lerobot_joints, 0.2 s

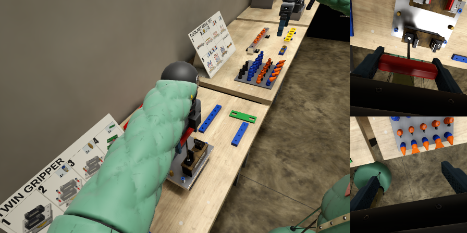R joints 28 98 1 107 -74 114 -161, 513 -671 318, 0 0 -100, 0 -100 0, 110. L joints 133 39 -110 119 -58 83 71, 600 95 268, 0 0 -100, -1 -100 0, 83. Torso joints 479. Base. Camera 376 408 738, 45 -56 -70, -83 -54 -11
{"right_j1.pos": 27.5, "right_j2.pos": 98.3, "right_j3.pos": 0.6, "right_j4.pos": 107.0, "right_j5.pos": -73.6, "right_j6.pos": 114.2, "right_j7.pos": -161.4, "right_grip.pos": 100, "left_j1.pos": 132.9, "left_j2.pos": 39.5, "left_j3.pos": -110.2, "left_j4.pos": 118.5, "left_j5.pos": -57.9, "left_j6.pos": 83.0, "left_j7.pos": 70.8, "left_grip.pos": 76, "t1.pos": 479.5, "forward.pos": 0.0, "left.pos": 0.0, "turn_left.pos": 0.0}

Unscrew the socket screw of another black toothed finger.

{"right_j1.pos": 27.6, "right_j2.pos": 98.2, "right_j3.pos": 0.5, "right_j4.pos": 107.1, "right_j5.pos": -73.6, "right_j6.pos": 114.2, "right_j7.pos": -161.4, "right_grip.pos": 100, "left_j1.pos": 132.6, "left_j2.pos": 39.4, "left_j3.pos": -110.6, "left_j4.pos": 118.7, "left_j5.pos": -58.3, "left_j6.pos": 82.5, "left_j7.pos": 71.5, "left_grip.pos": 55, "t1.pos": 479.5, "forward.pos": 0.0, "left.pos": 0.0, "turn_left.pos": 0.0}
